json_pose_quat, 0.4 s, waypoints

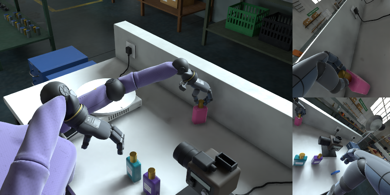R 413 20 312, 0 0 -100, 100 0 0, 83, tips 17 -11 104, 26 92 107, 7 92 107. L 727 534 120, 4 8 -100, -100 -6 -4, 16, tips 16 -21 105, 26 -53 106, 7 -53 106. Camera 597 -576 910, -8 81 -58, 99 10 0
{"right": {"position": [0.413, 0.020, 0.312], "rotation": [0.000, -0.707, -0.707, 0.001], "gripper": 0.083, "thumb": [0.017, -0.011, 0.104], "index": [0.026, 0.092, 0.107], "middle": [0.007, 0.092, 0.107]}, "left": {"position": [0.727, 0.534, 0.120], "rotation": [0.042, -0.726, 0.686, 0.014], "gripper": 0.016, "thumb": [0.016, -0.021, 0.105], "index": [0.026, -0.053, 0.106], "middle": [0.007, -0.053, 0.106]}}

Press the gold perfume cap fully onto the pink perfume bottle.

{"left": {"position": [0.728, 0.533, 0.118], "rotation": [0.038, -0.726, 0.686, 0.019], "gripper": 0.002, "thumb": [0.021, -0.055, 0.091], "index": [0.026, -0.032, 0.094], "middle": [0.007, -0.041, 0.100]}}
